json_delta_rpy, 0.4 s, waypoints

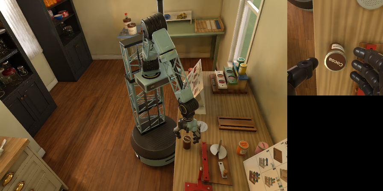R 645 -87 108, 0 0 -100, 64 77 0, 72, tips 0 -49 175, 30 47 178, 0 47 178, -30 47 178. Base. Camera 1201 -566 1084, -71 29 -64, 47 87 -12

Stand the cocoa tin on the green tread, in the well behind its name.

{"arm": {"position": {"x": -1.0, "y": -0.4, "z": -27.3}, "rotation": {"roll": 0.0, "pitch": -0.2, "yaw": 0.1}, "grip": 0.48, "thumb": {"thumb_x": 0.0, "thumb_y": 0.2, "thumb_z": 0.0}, "index": {"index_x": 0.0, "index_y": 0.3, "index_z": 0.0}, "middle": {"middle_x": 0.0, "middle_y": 0.4, "middle_z": 0.0}, "ring": {"ring_x": 0.0, "ring_y": 0.6, "ring_z": 0.0}}, "base": {"forward": 0.1, "left": 0.0, "turn_left": 0.0}}
